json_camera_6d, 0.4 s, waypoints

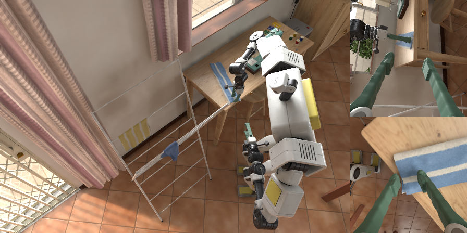R 468 -146 1959, 3 50 87, -24 -84 49, 36. L 494 85 1714, 0 -68 73, 12 73 67, 61. Camera 2408, -4 -52 -85
{"right": {"position": [0.468, -0.146, 1.959], "rotation": [-0.970, 0.223, -0.100, -0.243, -0.839, 0.488], "gripper": 0.036}, "left": {"position": [0.494, 0.085, 1.714], "rotation": [0.993, -0.087, -0.086, 0.122, 0.729, 0.674], "gripper": 0.061}}

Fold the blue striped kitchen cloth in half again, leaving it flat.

{"right": {"position": [0.469, -0.139, 1.976], "rotation": [-0.970, 0.222, -0.100, -0.243, -0.843, 0.481], "gripper": 0.036}, "left": {"position": [0.494, 0.085, 1.713], "rotation": [0.991, -0.095, -0.098, 0.136, 0.727, 0.673], "gripper": 0.061}}
